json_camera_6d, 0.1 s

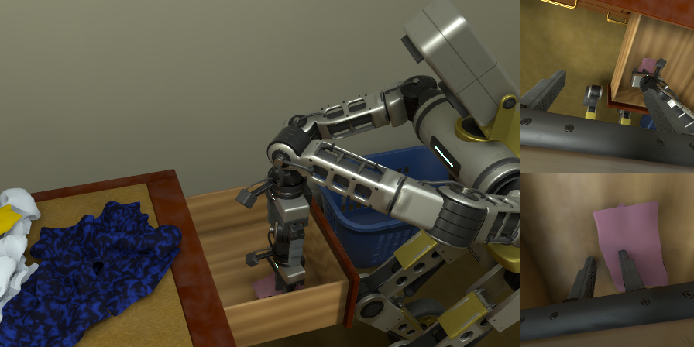R 57 293 1619, -3 78 63, -43 -58 70, 32. L 44 121 1234, -3 78 62, -31 -60 74, 110. Camera 1802, 3 -78 -62
{"right": {"position": [0.057, 0.293, 1.619], "rotation": [-0.903, 0.248, -0.351, -0.428, -0.577, 0.695], "gripper": 0.032}, "left": {"position": [0.044, 0.121, 1.234], "rotation": [-0.952, 0.171, -0.255, -0.306, -0.599, 0.740], "gripper": 0.110}}

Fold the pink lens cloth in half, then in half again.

{"right": {"position": [0.057, 0.294, 1.620], "rotation": [-0.903, 0.247, -0.351, -0.428, -0.577, 0.695], "gripper": 0.032}, "left": {"position": [0.044, 0.121, 1.234], "rotation": [-0.952, 0.171, -0.255, -0.306, -0.599, 0.740], "gripper": 0.110}}
